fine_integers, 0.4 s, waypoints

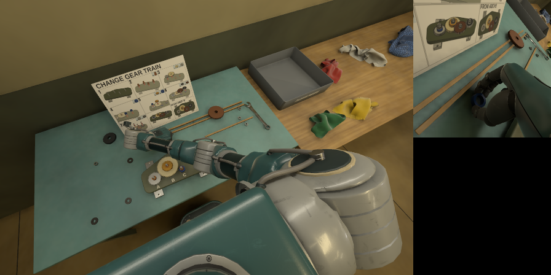R 523 17 865, 0 0 -100, 34 -94 0, 20, tips 15 28 124, 24 62 126, 6 64 125, -10 41 61, -20 40 55. Base. Camera 110 -28 1615, 40 -19 -90, -43 -90 0
52319,1669,86517,30935,5390,-9,2016,1460,2777,12440,2432,6220,12594,618,6366,12541,-976,4063,6092,-2049,3954,5494,0,0,0

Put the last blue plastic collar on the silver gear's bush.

51882,1795,88851,30855,5727,27,560,1666,4062,12074,2284,5490,12383,601,5817,12343,-978,4114,5828,-2050,3972,5257,14,17,0
